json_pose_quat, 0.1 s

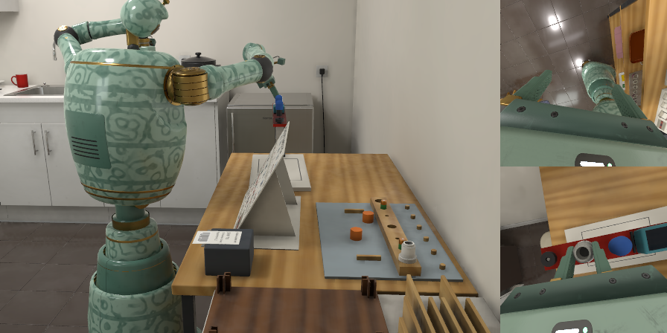R 658 -188 273, 25 -39 -88, -84 -54 0, 31. L 394 295 369, 0 0 -100, 0 -100 0, 110. Base. Camera -1115 -1269 609, 79 55 -28, 56 -83 -2
{"right": {"position": [0.658, -0.188, 0.273], "rotation": [0.114, 0.851, -0.468, 0.211], "gripper": 0.031}, "left": {"position": [0.394, 0.295, 0.369], "rotation": [0.002, 1.000, 0.000, 0.000], "gripper": 0.110}, "base": [0.000, 0.000, 0.000]}

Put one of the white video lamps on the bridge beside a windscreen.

{"right": {"position": [0.659, -0.188, 0.272], "gripper": 0.046}}
